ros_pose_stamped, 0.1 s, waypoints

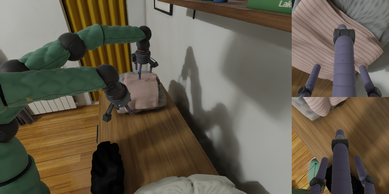R 271 551 212, -16 45 -88, 81 57 14, 64. L 162 853 214, -17 12 -98, -27 95 16, 91. Camera 632 164 645, -44 67 -59, 85 53 -3
right_pose: {position: {x: 0.2711, y: 0.5513, z: 0.2118}, orientation: {x: -0.430, y: -0.869, z: -0.169, w: 0.179}}
right_gripper: {position: 0.0635}
left_pose: {position: {x: 0.1621, y: 0.8528, z: 0.2139}, orientation: {x: 0.144, y: -0.984, z: -0.070, w: 0.076}}
left_gripper: {position: 0.0915}

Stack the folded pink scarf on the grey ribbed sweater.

right_pose: {position: {x: 0.2709, y: 0.5513, z: 0.2122}, orientation: {x: -0.429, y: -0.869, z: -0.170, w: 0.178}}
left_pose: {position: {x: 0.1383, y: 0.8750, z: 0.2222}, orientation: {x: -0.013, y: -0.986, z: -0.112, w: 0.125}}
